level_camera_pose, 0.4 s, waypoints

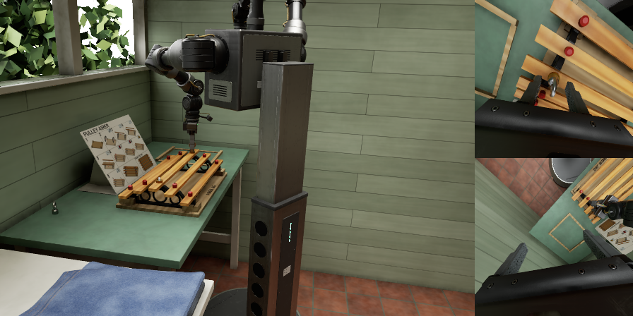R 14 79 1991, 0 100 0, -70 0 -72, 110. L -203 505 1818, 0 100 0, 9 0 -100, 48. Base. Camera 642, 1 30 96, 100 -3 0
R503520748500600500430500428110 L449626704500600500509500400048 B500500500

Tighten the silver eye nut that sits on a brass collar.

L448627704500600500570500428048
